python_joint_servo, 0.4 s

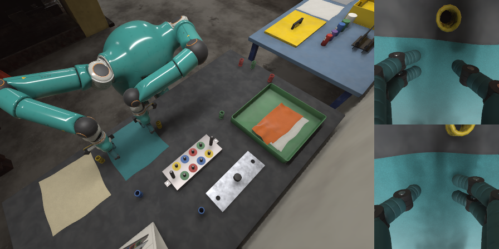R joints 85 121 -65 135 104 -72 -144, 331 -387 49, -1 0 -100, -100 -2 1, 39, tips 0 -29 146, 12 27 147, -12 27 147. L joints 138 9 -88 86 -71 75 104, 326 -197 48, -1 0 -100, 100 2 -1, 39, tips 0 28 146, 12 -28 147, -12 -28 147. Torso joints 379. Base. Camera 803 -290 777, -42 30 -86, 64 77 -5
right.servo_j([1.478, 2.113, -1.140, 2.360, 1.812, -1.249, -2.510])
right.gripper.move(0.039)
right.move_thumb(0.000, -0.029, 0.146)
right.move_index(0.012, 0.027, 0.147)
right.move_middle(-0.012, 0.027, 0.147)
left.servo_j([2.401, 0.156, -1.543, 1.506, -1.242, 1.303, 1.815])
left.gripper.move(0.039)
left.move_thumb(0.000, 0.028, 0.146)
left.move_index(0.012, -0.028, 0.147)
left.move_middle(-0.012, -0.028, 0.147)
torso.move(0.379)
base.move(0.000, 0.000, 0.000)

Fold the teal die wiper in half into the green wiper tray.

right.servo_j([1.443, 2.093, -1.164, 2.367, 1.760, -1.211, -2.488])
right.move_index(0.012, 0.028, 0.147)
right.move_middle(-0.012, 0.028, 0.147)
left.servo_j([2.377, 0.135, -1.565, 1.494, -1.258, 1.285, 1.822])
